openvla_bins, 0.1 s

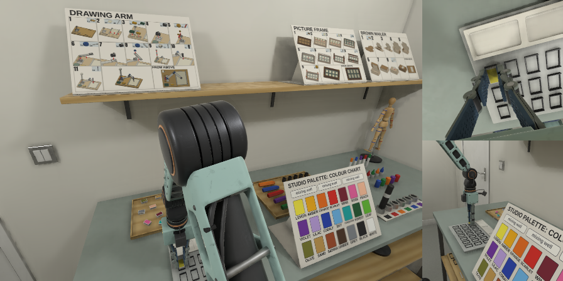R -105 415 645, -1 92 39, 94 -12 30, 18. Base. Camera 667, 0 -92 -39

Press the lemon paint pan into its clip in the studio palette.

128 126 127 128 128 128 15 128 128 128
